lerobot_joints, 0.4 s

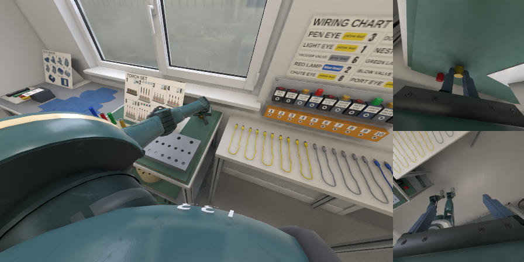R joints -13 131 37 94 -48 102 -153, 380 -336 499, 0 0 -100, 0 -100 0, 110. L joints 58 28 -53 31 -148 50 49, 678 459 36, 45 36 -82, -62 78 0, 20. Torso joints 451. Base. Head 38 44. Camera 94 50 583, 57 44 -70, 61 -79 0
{"right_j1.pos": -13.4, "right_j2.pos": 131.2, "right_j3.pos": 36.9, "right_j4.pos": 93.5, "right_j5.pos": -47.8, "right_j6.pos": 102.4, "right_j7.pos": -153.1, "right_grip.pos": 100, "left_j1.pos": 58.3, "left_j2.pos": 27.6, "left_j3.pos": -53.1, "left_j4.pos": 31.1, "left_j5.pos": -148.1, "left_j6.pos": 50.2, "left_j7.pos": 49.0, "left_grip.pos": 18, "t1.pos": 450.9, "forward.pos": 0.0, "left.pos": 0.0, "turn_left.pos": 0.0, "pan.pos": 37.8, "tilt.pos": 44.1}

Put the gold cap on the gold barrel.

{"right_j1.pos": -13.3, "right_j2.pos": 131.2, "right_j3.pos": 36.9, "right_j4.pos": 93.6, "right_j5.pos": -47.8, "right_j6.pos": 102.4, "right_j7.pos": -153.0, "right_grip.pos": 100, "left_j1.pos": 58.6, "left_j2.pos": 30.3, "left_j3.pos": -54.3, "left_j4.pos": 36.5, "left_j5.pos": -147.1, "left_j6.pos": 53.6, "left_j7.pos": 50.3, "left_grip.pos": 14, "t1.pos": 450.7, "forward.pos": 0.0, "left.pos": -0.1, "turn_left.pos": 0.0, "pan.pos": 37.6, "tilt.pos": 44.0}
